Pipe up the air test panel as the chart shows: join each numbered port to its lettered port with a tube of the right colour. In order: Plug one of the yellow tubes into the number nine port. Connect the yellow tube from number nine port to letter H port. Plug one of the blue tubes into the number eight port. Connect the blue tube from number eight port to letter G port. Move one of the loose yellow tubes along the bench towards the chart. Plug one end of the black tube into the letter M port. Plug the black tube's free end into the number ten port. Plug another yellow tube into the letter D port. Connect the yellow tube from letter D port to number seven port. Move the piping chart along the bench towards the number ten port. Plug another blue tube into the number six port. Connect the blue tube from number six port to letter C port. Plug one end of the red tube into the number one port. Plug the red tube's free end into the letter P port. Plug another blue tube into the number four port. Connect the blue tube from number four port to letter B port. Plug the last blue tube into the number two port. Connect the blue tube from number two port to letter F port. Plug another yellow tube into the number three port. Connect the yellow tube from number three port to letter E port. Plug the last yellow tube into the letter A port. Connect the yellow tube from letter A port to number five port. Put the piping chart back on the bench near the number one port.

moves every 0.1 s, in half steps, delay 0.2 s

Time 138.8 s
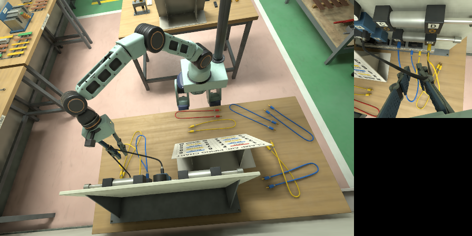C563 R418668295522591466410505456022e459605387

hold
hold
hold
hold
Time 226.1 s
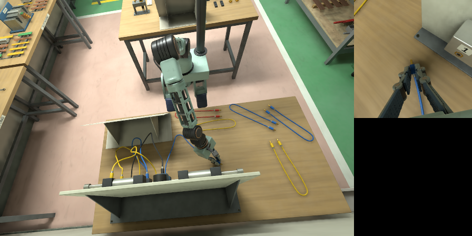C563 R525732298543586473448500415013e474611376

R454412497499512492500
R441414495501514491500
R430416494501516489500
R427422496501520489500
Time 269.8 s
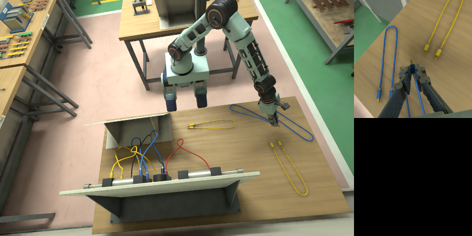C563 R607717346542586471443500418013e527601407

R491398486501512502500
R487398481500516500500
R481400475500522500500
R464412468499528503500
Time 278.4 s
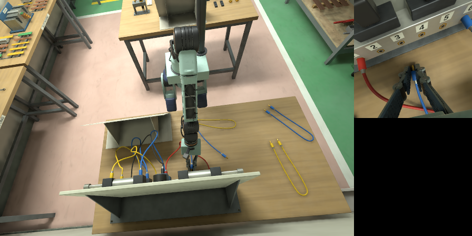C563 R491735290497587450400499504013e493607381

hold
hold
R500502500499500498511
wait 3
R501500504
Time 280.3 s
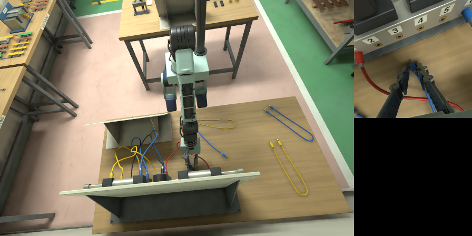C563 R491735294498592461400499502024e490606381

R498498494527494499500
R497500497517496500500
hold
hold
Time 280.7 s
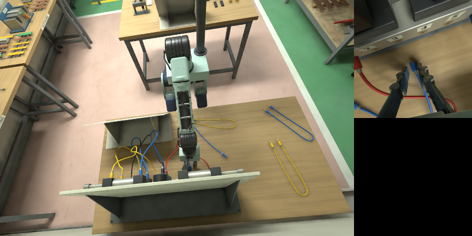C563 R490734292500598481400499498024e485612375

hold
hold
hold
R500500494
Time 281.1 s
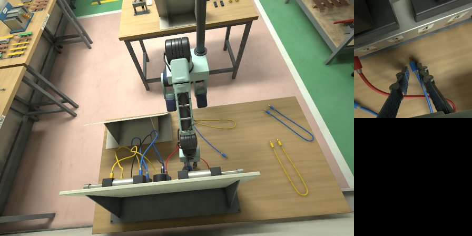C563 R490734292500598482400499498024e485613374

R501500491
R500500494
hold
hold
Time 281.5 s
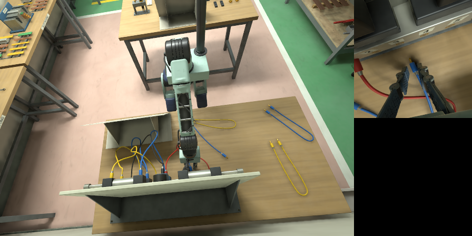C563 R490734291500598482400499498024e485613374

hold
R500500500500500500476
hold
hold
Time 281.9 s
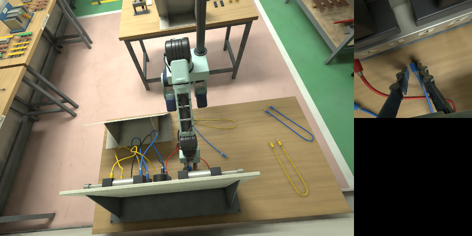C563 R490734291500598482400499498024e485614374

hold
hold
hold
R497486499498500501500
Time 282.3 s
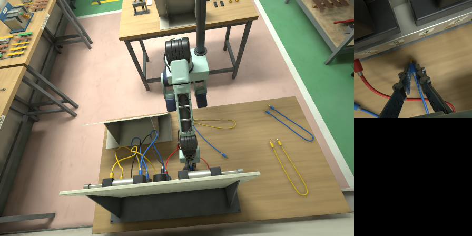C563 R490734291500598482400499498013e485614374

R495460498493498504500
R491448499485496512500
R485454499476494517500
R479468494471490520500
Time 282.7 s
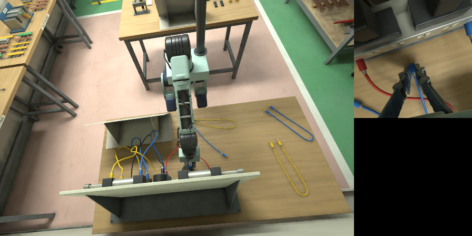C563 R489729291498598479400497497013e485611376

R475478489469488521500
R471488484473490520500
R469494477476492517500
R476498479482494510500
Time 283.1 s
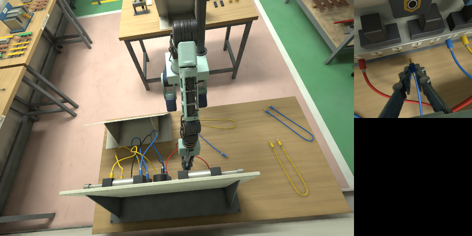C563 R485723289487590458402482492013e493603384

R490500489
hold
R500500500501500502500
hold
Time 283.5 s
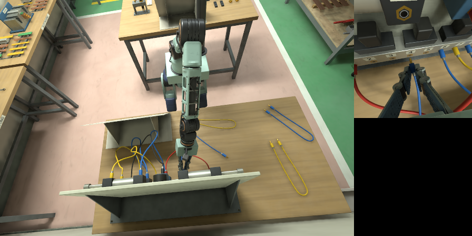C563 R481722286483584449404475491013e498603385

hold
R499500498500504500500
R499502496500506500500
R501502497
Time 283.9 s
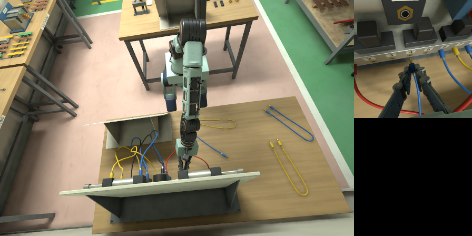C563 R481722286482584449404474491013e499603385

hold
hold
hold
hold
R499500496
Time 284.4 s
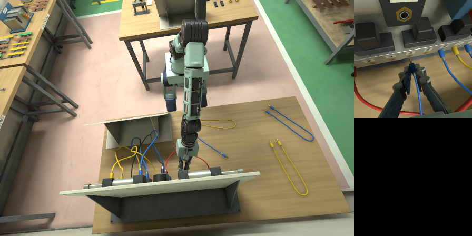C563 R481723286481584449404474493013e500604385

R499500492
R499500492
R502500493
R502500493
R501500489
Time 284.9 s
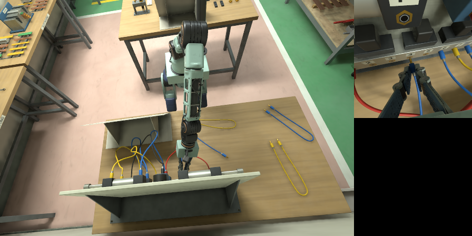C563 R480723284481584449404474493013e500605384

R502498482
R502496476
R504496469
R504494469
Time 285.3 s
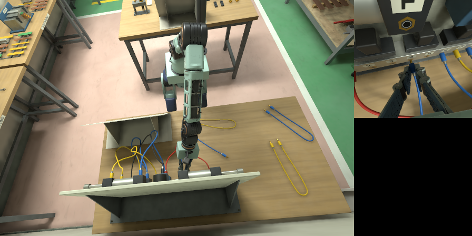C563 R481723282481584450404474493013e500606383

R504494469
R502494480
R501496491
R499500503
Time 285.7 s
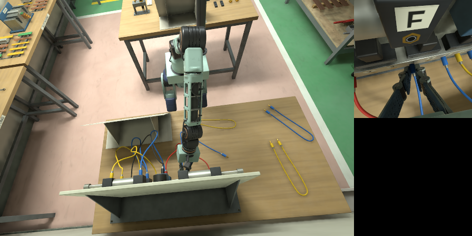C563 R481722280480585452404474493013e498608381

R499500504
R498500507
hold
hold
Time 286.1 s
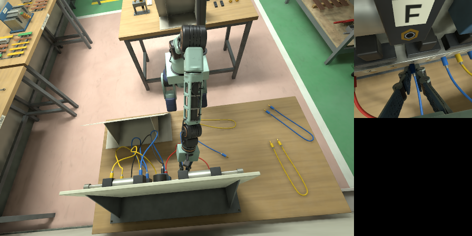C563 R481723280481584449404474493013e499607382

R500500506502502499513
hold
R499498503500500500500
hold
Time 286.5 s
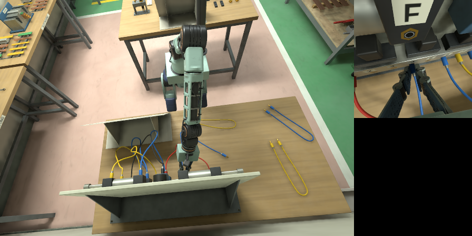C563 R481723280481584449403475494015e499607382

R504490507
R513468519502498499500
R522454528503492497500
R528456533505484496500
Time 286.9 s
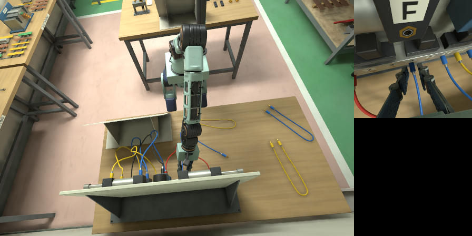C563 R481722281481584449403475494026e499606383

R533474529506474494500
R531500517506468492500
R538506512506466492500
R555492517508464491500
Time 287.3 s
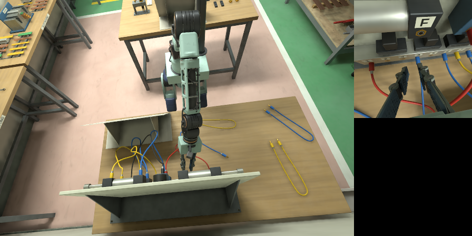C563 R487713288489586450404477481026e493598390

R572478526509464489500
R579482532508466487500
R583500539506466487500
R583522545506464487500
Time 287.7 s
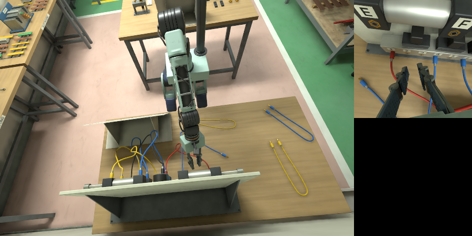C563 R498712292507589454411485456026e480596392

R582530548506464487500
R579526545504466488500
R572524539502466489500
R558530529502470489500
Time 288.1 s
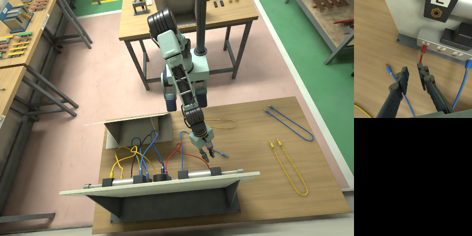C563 R516715301525589462425494435026e472598391

R540536518501478491500
R520540510500486494500
R508534506501492496500
hold
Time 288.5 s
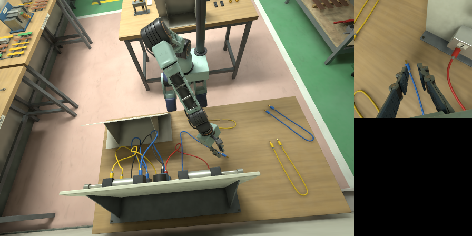C563 R528721307538587470440499420026e466604385

R497504499
hold
hold
hold
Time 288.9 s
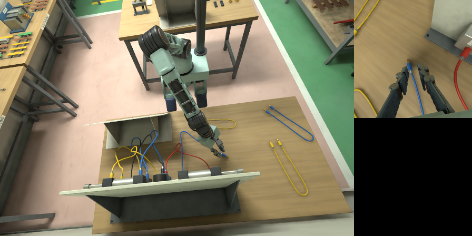C563 R529725308541587472443500418026e463607382

R513514502501496502500
R524528502501492502500
R523536500499492503500
R515534501498494501500
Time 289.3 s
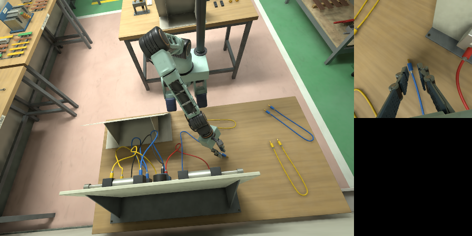C563 R531728308541587473444500417026e464608381

R510530503
R504524501
R502514499
hold
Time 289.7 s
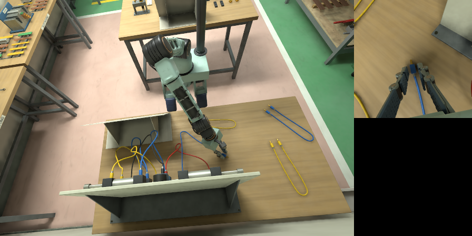C563 R534735308542587474447500415026e466612377

hold
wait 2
R500500500500500500474
hold
hold
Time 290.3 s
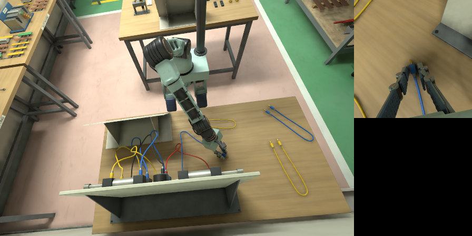C563 R534736308542587474447500415026e466613376

hold
hold
hold
R500486500
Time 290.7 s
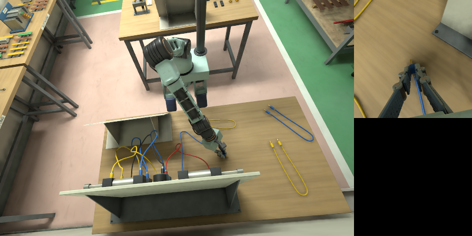C563 R534736308542587474447500415013e466613376

R497464499
R490440497500504500500
R483424493500508500500
R470418487498514501500
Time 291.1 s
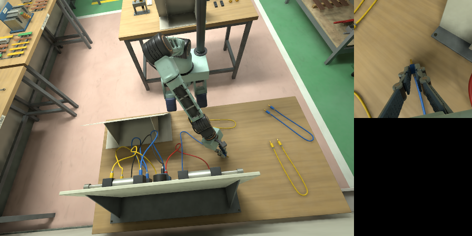C563 R534730308541587473447499415013e466611378

R450422477498524501500
R438426473500530500500
R433426470500534500500
R437428475500534500500
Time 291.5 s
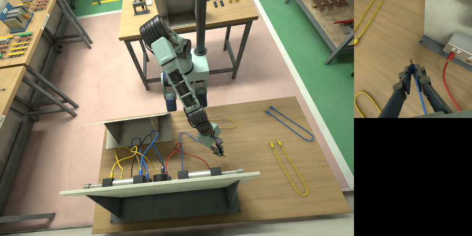C563 R526713304537587467435498424013e465601388

R437424475500534500500
R437424475502534499500
R436426473502534499500
R434428474500536500500
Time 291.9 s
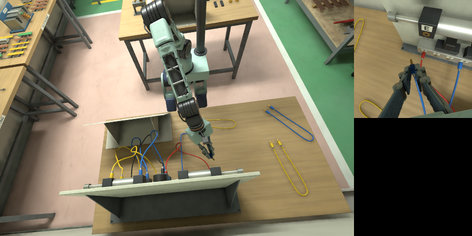C563 R511697299528587459418499442013e468593399

R431428473499536503500
R433428478499532503500
R440432485501530502500
R445434487500528500500
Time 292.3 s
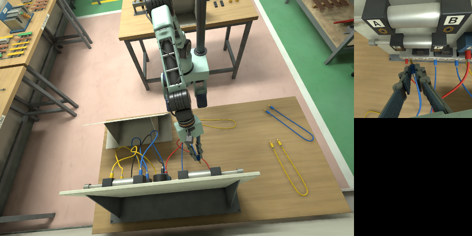C563 R497681294517587453406499466013e472588406

R456444488500524500500
R464458481500520500500
R476472472500516500500
R489488474500510500500
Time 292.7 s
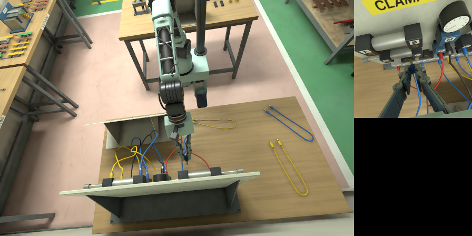C563 R486667291507587451401500485013e474586410

R495496487500504500500
hold
hold
hold
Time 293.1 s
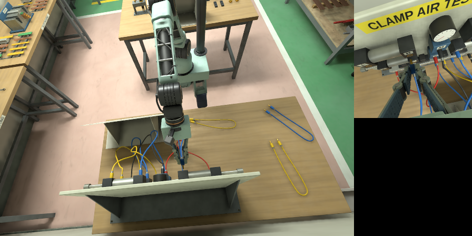C563 R483665287504587451400500491013e474588407

hold
hold
hold
R499502492
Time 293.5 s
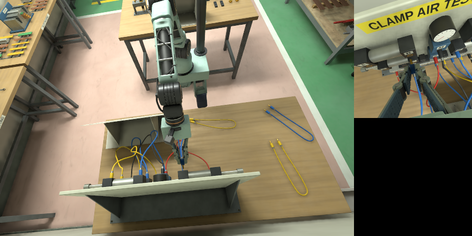C563 R483665287504587450400500491013e474588407

R499502485
R499502485
R501500489
R501498489
R502498487
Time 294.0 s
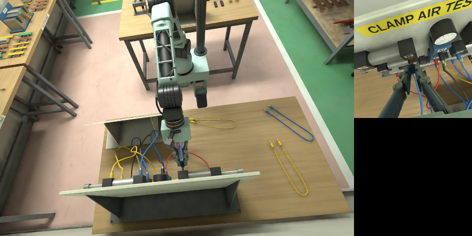C563 R483665284504587451400500491013e474589405

R502500482
R502500474
R502498468
R503494465
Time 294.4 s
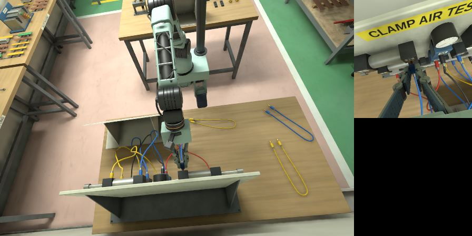C563 R484664282504587451400500491013e474590403

R502494468
hold
R501500489
R500502500
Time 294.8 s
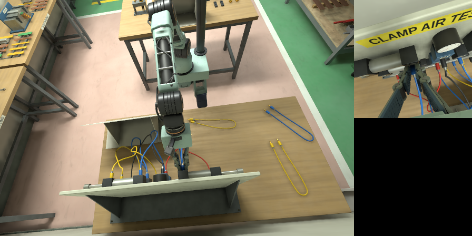C563 R484664280504588453400500491013e474592398

R499502503
R499502504
hold
hold
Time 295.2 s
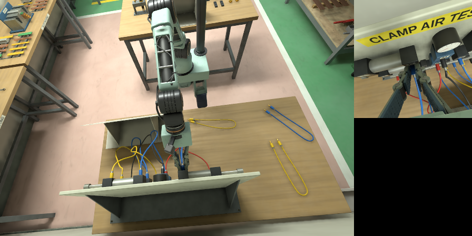C563 R484664280504587450400500491013e474591401

R499502503502500499513
hold
hold
hold
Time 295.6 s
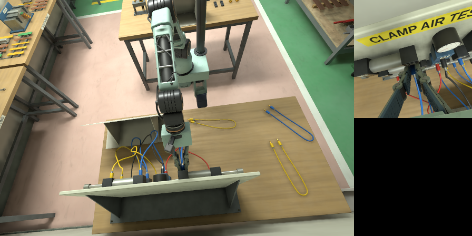C563 R484665280505587450400500491015e474591401

R501490510
R503472528500502500500
R513458550503506501500
R528458569507514502500
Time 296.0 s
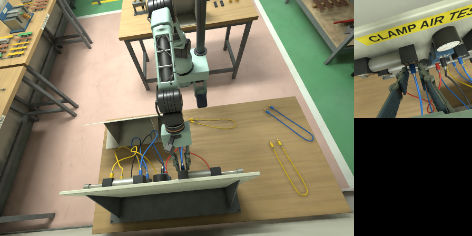C563 R484664281505587451400500491026e474590402

R542474579509522501500
R553494586511526501500
R556512589510528499500
R554524589508530499500
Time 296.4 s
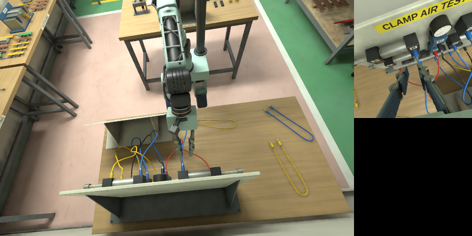C563 R489656294499588453400500501026e479585414

R551532593508530499500
R551536593508530499500
R548538589506530498500
R544538586506530498500
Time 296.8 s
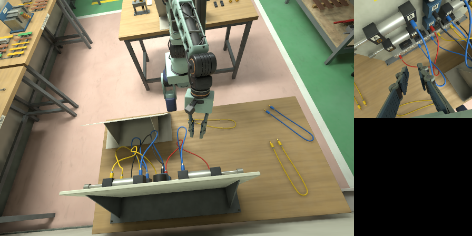C563 R501661314491591459403500522026e484581426

R541536581506526498500
R537534572506522498500
R526526552504518499500
R510510522
